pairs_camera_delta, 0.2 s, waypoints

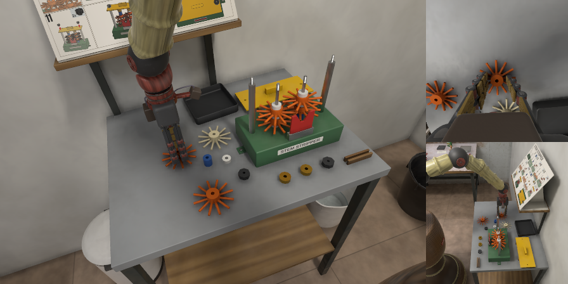R -100 20 726, 11 70 70, -30 -65 70, 46. Base. Camera 545, -11 -70 -71

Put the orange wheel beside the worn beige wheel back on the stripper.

position x=+0 y=+0 z=+0 rotation rx=+0.1 ry=-0.3 rz=+0.2 grip=-26 | base forward=+0 left=+0 turn_left=+0.0
